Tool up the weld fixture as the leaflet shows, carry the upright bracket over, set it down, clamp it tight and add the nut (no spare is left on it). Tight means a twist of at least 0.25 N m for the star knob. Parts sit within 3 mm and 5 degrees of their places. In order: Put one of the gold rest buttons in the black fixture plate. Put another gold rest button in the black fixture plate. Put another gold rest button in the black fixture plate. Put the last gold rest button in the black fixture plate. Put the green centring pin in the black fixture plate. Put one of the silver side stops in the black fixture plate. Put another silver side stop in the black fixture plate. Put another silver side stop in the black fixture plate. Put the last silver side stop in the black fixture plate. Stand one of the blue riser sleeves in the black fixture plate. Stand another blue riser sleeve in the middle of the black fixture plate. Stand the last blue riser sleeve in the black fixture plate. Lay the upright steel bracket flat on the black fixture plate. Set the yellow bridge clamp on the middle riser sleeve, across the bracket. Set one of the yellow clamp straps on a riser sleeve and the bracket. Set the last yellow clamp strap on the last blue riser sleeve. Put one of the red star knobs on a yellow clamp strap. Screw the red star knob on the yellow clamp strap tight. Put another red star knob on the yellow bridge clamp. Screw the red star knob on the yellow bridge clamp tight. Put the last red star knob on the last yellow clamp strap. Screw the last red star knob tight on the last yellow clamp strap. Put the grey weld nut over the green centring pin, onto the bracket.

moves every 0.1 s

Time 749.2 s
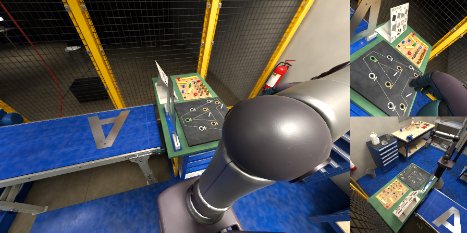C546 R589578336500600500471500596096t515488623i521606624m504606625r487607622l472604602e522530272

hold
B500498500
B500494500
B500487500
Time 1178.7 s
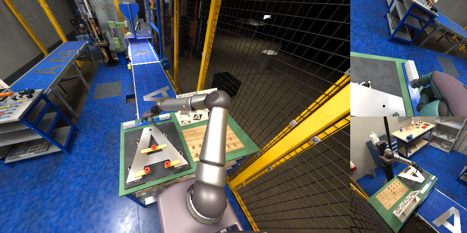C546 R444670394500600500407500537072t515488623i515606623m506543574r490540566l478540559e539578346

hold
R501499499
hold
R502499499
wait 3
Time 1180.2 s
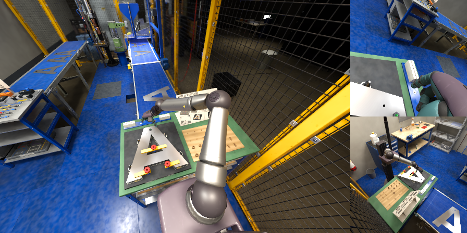C546 R445670394500600500407500537072t515488623i515606623m506543574r490540566l478540559e540578346

done
